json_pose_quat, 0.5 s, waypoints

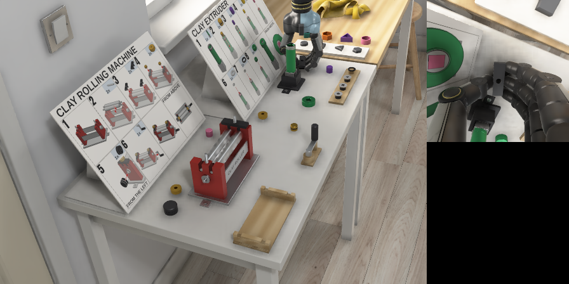R 530 -702 27, -1 0 -100, -99 12 0, 14, tips 0 -19 175, 30 19 178, 0 19 178, -30 19 178. Base. Camera 702 918 917, 7 -80 -59, -100 -2 -9
{"arm": {"position": [0.530, -0.702, 0.027], "rotation": [0.003, 0.663, -0.749, 0.000], "gripper": 0.014, "thumb": [0.000, -0.019, 0.175], "index": [0.030, 0.019, 0.178], "middle": [0.000, 0.019, 0.178], "ring": [-0.030, 0.019, 0.178]}, "base": [0.000, 0.000, 0.000]}

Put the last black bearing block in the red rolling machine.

{"arm": {"position": [0.530, -0.702, 0.054], "gripper": 0.000, "thumb": [0.000, 0.001, 0.167], "index": [0.030, 0.008, 0.174], "middle": [0.000, 0.007, 0.174], "ring": [-0.030, 0.008, 0.174]}}
